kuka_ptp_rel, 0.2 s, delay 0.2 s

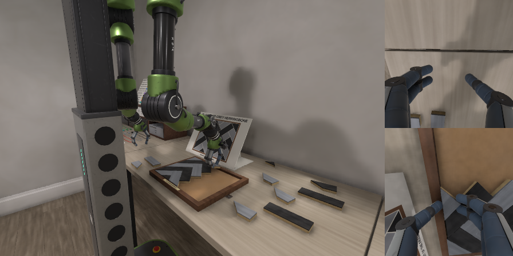R joints -23 -14 92 -18 -44 -149, 391 -115 843, -5 0 -100, -100 -3 5, 24, tips 0 -20 145, 12 21 146, -12 21 146. L joints 70 -19 98 39 -72 96, 227 445 860, -3 0 -100, 100 -6 -3, 59, tips 0 39 146, 12 -38 146, -12 -38 146. Torso joints 811. Base. Camera -252 -744 1235, 61 77 -21, 78 -62 -1

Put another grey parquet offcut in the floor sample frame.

R: GRIP(30.5)
R: SET_thumb({thumb_x 0.0, thumb_y -2.2, thumb_z 0.0})
R: SET_middle({middle_x 0.0, middle_y -1.4, middle_z 1.0})
L: GRIP(59.5)
